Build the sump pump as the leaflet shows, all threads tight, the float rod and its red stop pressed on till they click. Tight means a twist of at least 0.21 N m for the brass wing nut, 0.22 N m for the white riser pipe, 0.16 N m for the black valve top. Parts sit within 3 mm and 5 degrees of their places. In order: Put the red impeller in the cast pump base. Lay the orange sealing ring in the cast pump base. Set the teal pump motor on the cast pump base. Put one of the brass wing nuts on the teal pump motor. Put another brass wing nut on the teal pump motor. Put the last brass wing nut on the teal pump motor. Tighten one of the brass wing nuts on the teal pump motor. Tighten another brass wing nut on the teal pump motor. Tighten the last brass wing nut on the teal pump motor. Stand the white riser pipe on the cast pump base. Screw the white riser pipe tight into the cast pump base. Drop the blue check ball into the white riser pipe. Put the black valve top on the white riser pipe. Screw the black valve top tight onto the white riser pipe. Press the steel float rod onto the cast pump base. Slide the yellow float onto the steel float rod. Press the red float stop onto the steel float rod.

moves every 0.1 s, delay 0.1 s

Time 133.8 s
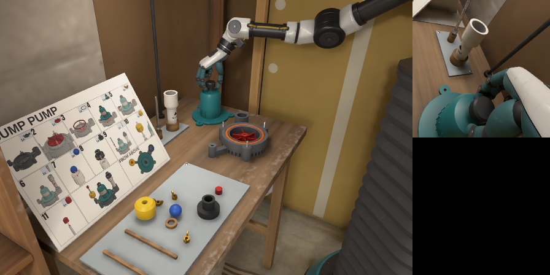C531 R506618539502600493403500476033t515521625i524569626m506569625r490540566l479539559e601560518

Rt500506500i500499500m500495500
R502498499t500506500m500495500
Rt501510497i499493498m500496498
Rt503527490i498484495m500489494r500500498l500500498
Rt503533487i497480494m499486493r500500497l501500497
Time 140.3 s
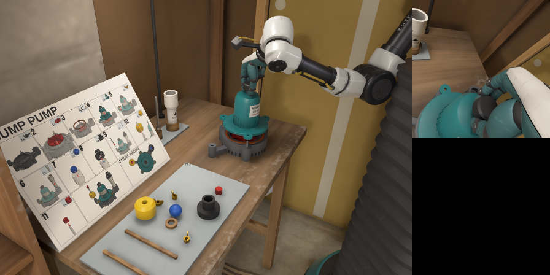C531 R534598484494600500476499597018t513531623i521565625m504561624r490543556l478542551e616584462

R502498499
R502501500500499500500
R502503500
R501501500
R501501499
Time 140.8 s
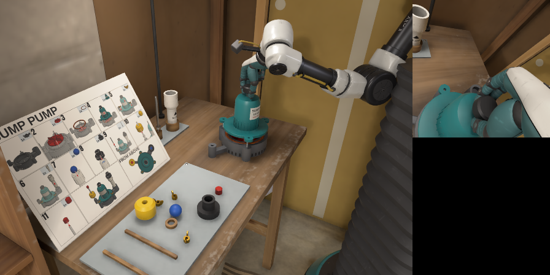C531 R534601484494600499475499597018t513531623i522565625m504562624r490543556l478542551e617585463

R501500499
R502498499
hold
R502494499
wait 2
R501497498
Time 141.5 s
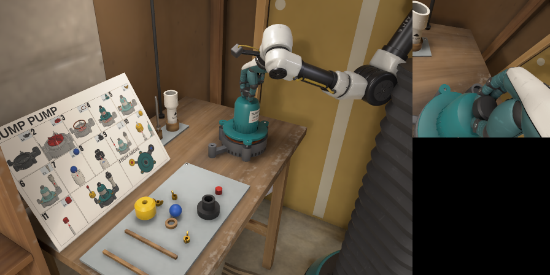C531 R534603484494600499475499597018t513531623i522565625m504561624r490543556l478542551e618585463

R501500498
R500503498
R500502499500499499500
hold
hold
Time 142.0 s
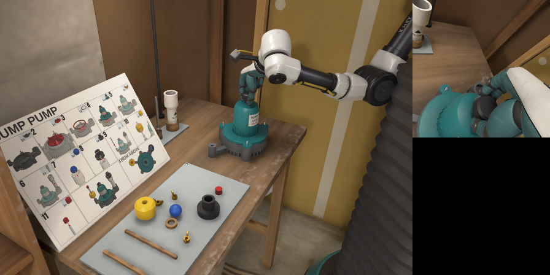C531 R534607484495600500475499597018t513530623i522565625m504561623r490543556l478542551e619586463

R502495499
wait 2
R502499499500500500500t501521493i500487496m501492498
Rt500499500i500499500m500499500
R502498499t500496500i500505500m500503500
Rt500495500i499506500m499505500
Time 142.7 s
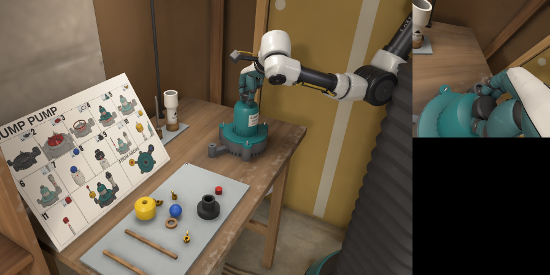C531 R534607484495600500475498597018t514530623i522564625m504561624r490543555l478542551e619586463

Rt500489500i499511500m500512501r500499502l500499501
Rt501483500i500516500m501519501r500498506l500498504
Rt501488501i501511501m503517501r500499504l500499503
Rt501495501i502503501m502507501r500497504l501499505
Rm501499501r500498504
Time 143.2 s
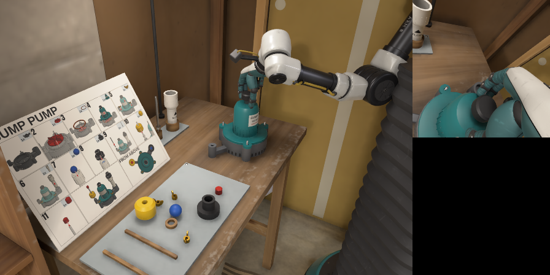C531 R534607484495600500475499597054t514513624i522582625m506582625r490541560l478540554e618586463

Rt500501500l500499504
R501493499t500501500r500500502l500500502
R501483499r500500502l500500502
R501472500500501503500
R501468501501502507500r500501501
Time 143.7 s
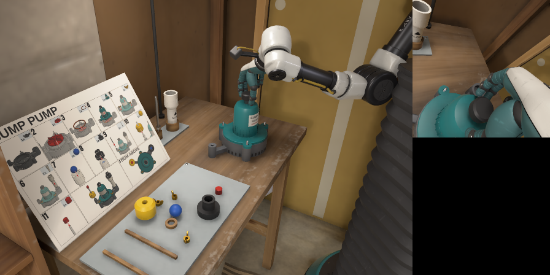C531 R534603484495600500475499597051t515514624i523580626m506579626r490539565l479539559e618585463

R502470502501503511500r500501501
R502478502501503514500
R501484503501504514500
R501489503501503513500
R501492502500502509500
